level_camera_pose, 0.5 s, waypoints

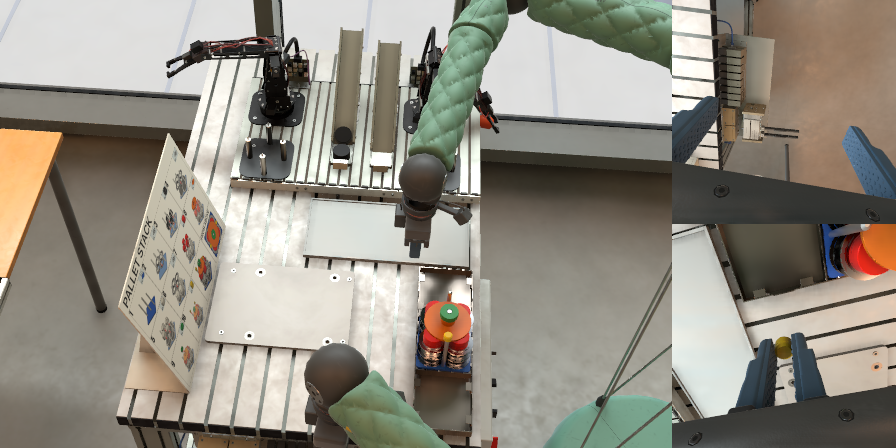R 153 1469 1125, -1 100 0, -10 0 -99, 15. L -2 1325 636, 0 100 0, -20 0 -98, 110. Base. Camera 1601, 0 78 63, 100 0 0
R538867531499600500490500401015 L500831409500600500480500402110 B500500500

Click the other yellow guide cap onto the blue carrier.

R552867511500600500490500401000
